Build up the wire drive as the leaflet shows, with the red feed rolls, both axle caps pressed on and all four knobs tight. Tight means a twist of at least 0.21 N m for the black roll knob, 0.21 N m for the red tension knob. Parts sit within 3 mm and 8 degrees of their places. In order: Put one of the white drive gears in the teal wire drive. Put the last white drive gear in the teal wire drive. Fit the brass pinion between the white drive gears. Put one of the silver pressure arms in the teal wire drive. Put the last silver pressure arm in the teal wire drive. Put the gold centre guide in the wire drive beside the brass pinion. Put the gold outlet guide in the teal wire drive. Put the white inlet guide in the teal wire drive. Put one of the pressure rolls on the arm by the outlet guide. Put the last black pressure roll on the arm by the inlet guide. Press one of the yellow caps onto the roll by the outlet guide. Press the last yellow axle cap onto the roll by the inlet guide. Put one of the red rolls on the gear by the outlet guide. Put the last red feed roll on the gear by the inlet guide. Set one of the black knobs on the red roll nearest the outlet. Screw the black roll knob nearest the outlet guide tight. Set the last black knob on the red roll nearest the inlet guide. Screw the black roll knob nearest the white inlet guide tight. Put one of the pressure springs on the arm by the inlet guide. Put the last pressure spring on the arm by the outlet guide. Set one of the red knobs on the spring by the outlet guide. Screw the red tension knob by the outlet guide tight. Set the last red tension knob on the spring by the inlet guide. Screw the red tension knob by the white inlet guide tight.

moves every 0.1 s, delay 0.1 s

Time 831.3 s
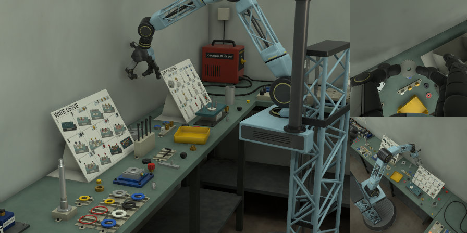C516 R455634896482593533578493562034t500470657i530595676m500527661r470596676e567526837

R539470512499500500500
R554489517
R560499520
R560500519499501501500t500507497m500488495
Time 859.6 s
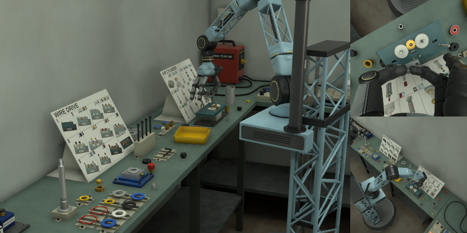C516 R545671929505599486422495438003t500485657i530595676m500511659r470596676e604530873

R500504500
hold
hold
hold
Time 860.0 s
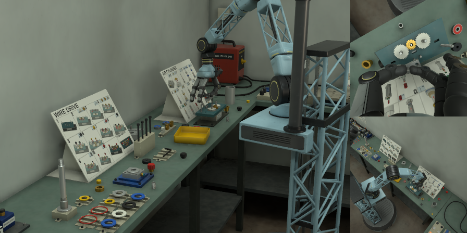C516 R545672929505599486422495438003t500485657i530595676m500511659r470596676e604530874

hold
R500505500
R500511500
R500515500499500499500
R500514500
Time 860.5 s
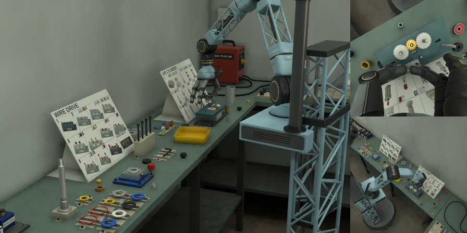C516 R545676929505599486422495438003t500485657i530595676m500511659r470596676e603532876

R500512500
R500508500
R500504500
hold
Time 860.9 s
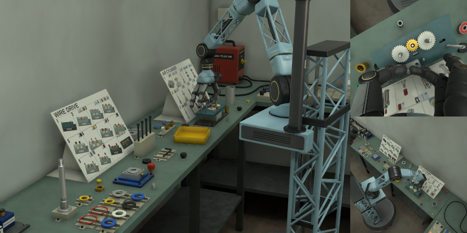C516 R545680929506599485422495438003t500485657i530595676m500511659r470596676e602534878

hold
hold
R500501500
R500503500t500509495m500484492r500499500
R500503500t500503498m500494497r500499500
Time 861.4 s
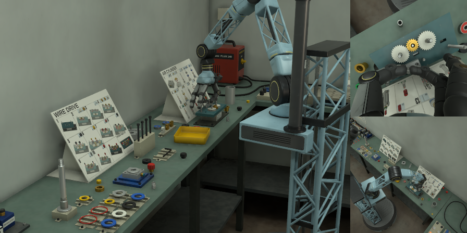C516 R545681929506599486422495438003t500485657i530595676m500511659r470596676e602534879

Rt500499500m500499500r500501500
Rm500500499r500501500
Rt500499500m500500499
Rm500501499
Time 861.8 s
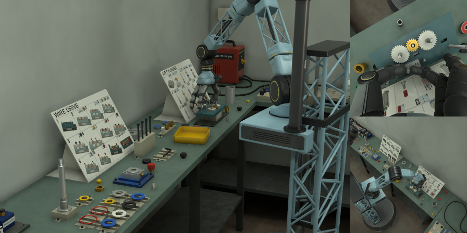C516 R545681929506599486422495438007t500483657i530595676m500513660r470596676e602534879

Rt500498499m500501499
hold
R500499500
R500494500
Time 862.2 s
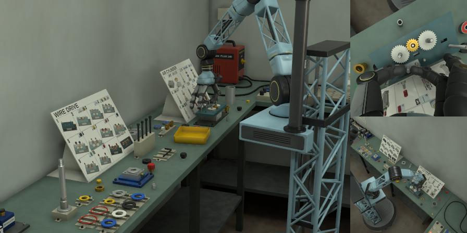C516 R545681929506599486422495438010t500481657i530595676m500514659r470596676e602534879

R500487500t500499500m500502500
R500478500t500496501i500511494m500506501r500510494
R500470499t500492501i500517491m500510501r500516491
R502463496t500492501i500517490m500510501r500517490
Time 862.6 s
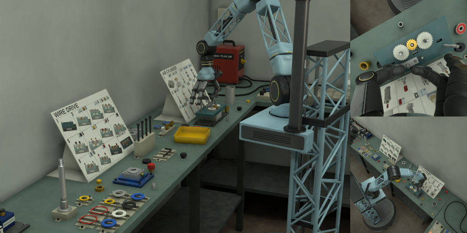C516 R545674929506599486422495438015t500479657i530600673m500517660r470601674e603532876

R504461490500502500500i500515490r500516489
R511472474500513500500i500513490m500503500r500511491
R517487458501524501500r500510492
R510496450501529501500i500507495
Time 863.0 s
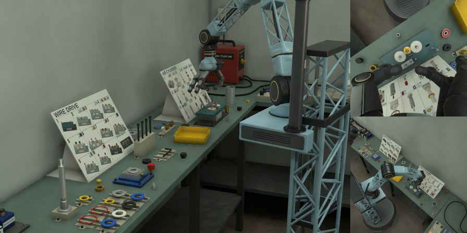C516 R549661918502599486411495454029t500473657i530621660m500525660r470620660e608521858

R497498449501530501500i500504497r500504497
R479500455501530500500r500501499
R465500460501530500500
R457500465501528501500r500501499
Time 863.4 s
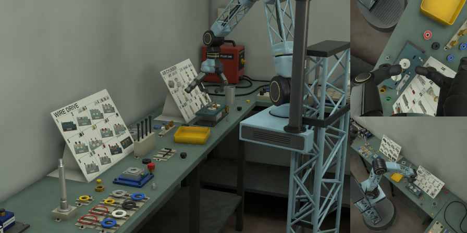C516 R544660900496599489400495493030t500472657i530624657m500525660r470623658e608516846

R454500468501526501500r500502498
R454499470502526500500
R454500471502525500500
R454500471501524500500r500503497
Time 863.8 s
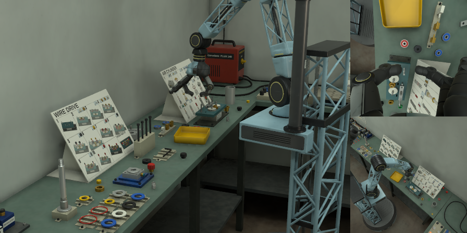C516 R521660884493600495407495537030t500472658i530624657m500525660r470622659e599515839

R454499473501525500500
R453500476501525500500
R452500480501525500500
R450500485502525500500
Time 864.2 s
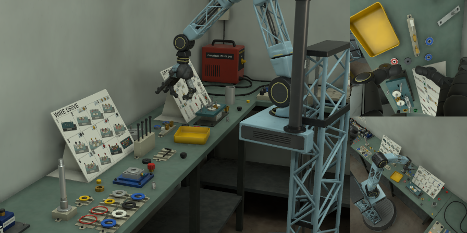C516 R504660875493600499425496566030t500472658i530624657m500525660r470622659e591517837

R445500490502527500500
R441500493501528499500e458518503
R438500496501529499500e454522503
R439501499501529499500
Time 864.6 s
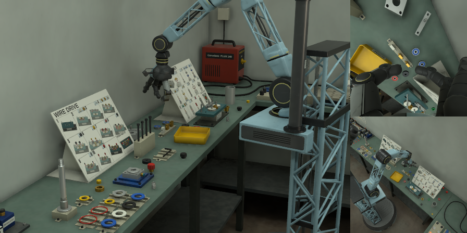C516 R475660871497600504464496593030t500472658i530625657m500525660r470622659e569526838

R444507498502526499500
R452516499502523499500
R470533500501514500500
R488549500
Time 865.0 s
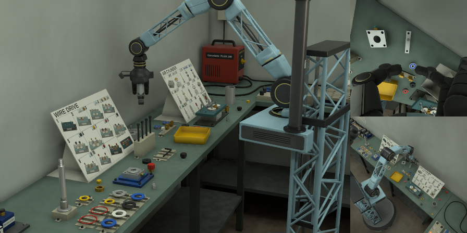C516 R455668870501600506496495600030t500472658i530625657m500525660r470622659e549538837

R499550501
R501542501
R501530500
R501519500
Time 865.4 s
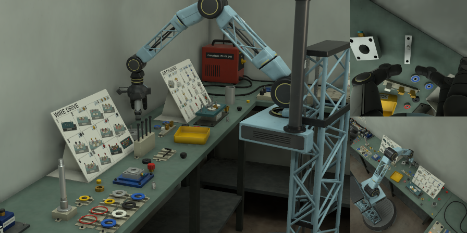C516 R454686870501600506496494600030t500472658i530625657m500525660r470622659e541546839

R501509500
hold
hold
hold
hold
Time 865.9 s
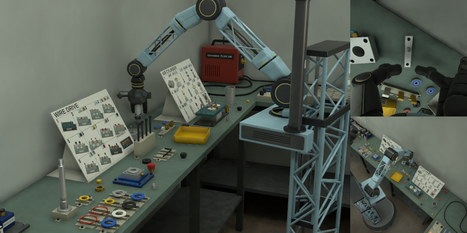C516 R455689870500600506496494600030t500472658i530625657m500525660r470622659e541547840

R501504500
R501508500
R500514501
R500517501
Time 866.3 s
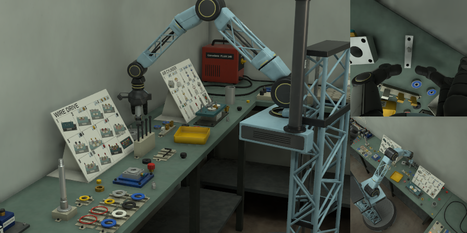C516 R455692870500600506496494600030t500472658i530625657m500525660r470622659e539548840

R501516501
R501514500
R500511500
R500509500
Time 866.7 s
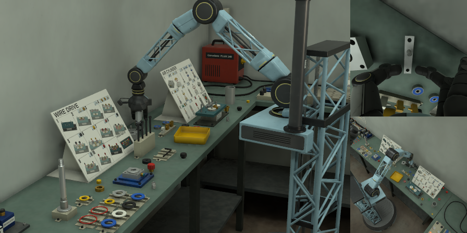C516 R455698870500600506496494600030t500472658i530625657m500525660r470622659e536551841

hold
R501501500
R500500500t500502500m500498500r500502498
Rt500505500m500495500
hold
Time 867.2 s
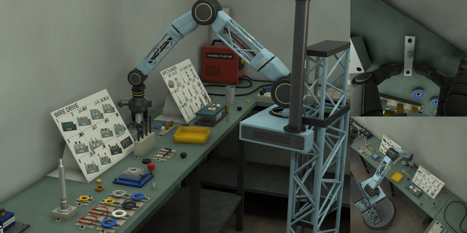C516 R455700870500600506496494600028t500473657i530625657m500525660r470622660e536552841

Rt500504500m500495500r500503497
Rt500503500m500495500
Rt500503500m500495500
Rt500503500m500495500
